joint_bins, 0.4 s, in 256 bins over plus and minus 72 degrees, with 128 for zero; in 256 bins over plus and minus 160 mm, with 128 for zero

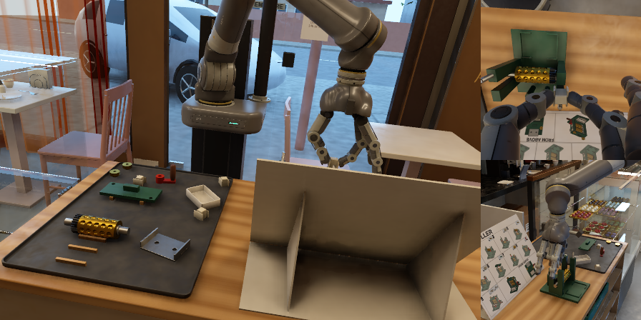R joints -26 30 21 87 -33 76 -62, 509 388 170, 0 0 -100, 0 100 0, 17, tips 0 -21 175, 30 97 176, 0 19 177, -30 94 176. Torso joints 755. Base. Camera 1291 245 464, -91 -10 -39, -14 99 9

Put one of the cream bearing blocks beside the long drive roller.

128 128 128 128 128 127 130 3 128 128 128 128 128 128 128 128 128 128 128 128 128 128 128 128
